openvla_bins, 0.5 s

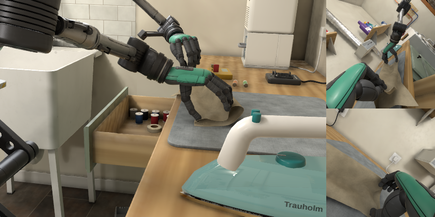R 113 3 846, 43 87 24, 90 -39 -21, 57, tips 16 11 124, 21 83 126, 4 83 125, -12 84 122, -27 86 109. L 67 -125 1102, 22 95 -24, -18 28 94, 0, tips 11 -47 123, 21 -47 125, 2 -50 127, -13 -47 121, -28 -49 110. Camera 471, 3 -95 -31

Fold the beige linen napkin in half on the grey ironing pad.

129 128 128 128 128 127 161 127 128 128 128 128 128 128 128 128 128 128 128 128 128 128 127 136 133 128 128 128 1 128 128 128 128 128 128 128 128 128 128 128 128 128 128 128
